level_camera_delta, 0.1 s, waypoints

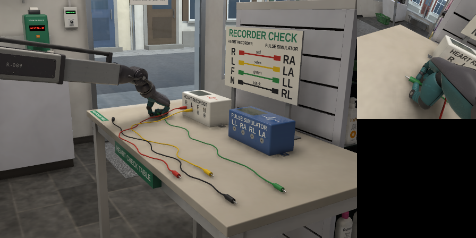R -89 433 1592, -11 97 24, 91 0 42, 0, tips 18 36 103, 19 58 104, 6 34 83, -8 30 75, -17 31 67. Base. Camera 1270, 0 27 96, 100 0 0

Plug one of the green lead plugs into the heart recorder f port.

R500484498t500503498i501496498m500498496r500499496l502500496
